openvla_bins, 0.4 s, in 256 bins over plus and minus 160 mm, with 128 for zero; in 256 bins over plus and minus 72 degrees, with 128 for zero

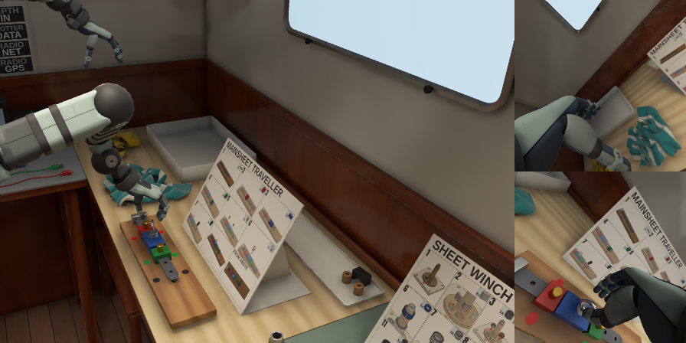R -282 115 1356, -3 89 45, 96 -10 26, 28, tips 13 19 105, 17 59 106, 3 60 105, -10 61 102. L -434 -313 1445, -3 89 45, -80 25 -55, 81, tips 13 10 103, 18 -89 104, 3 -89 105, -11 -90 102. Base. Camera 1660, 3 -89 -45

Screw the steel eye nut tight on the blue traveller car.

130 141 135 127 158 143 38 128 132 127 128 125 127 128 126 128 128 125 128 128 128 128 128 128 128 255 128 128 128 128 128 128 128 128 128 128 128 128 128 128 128
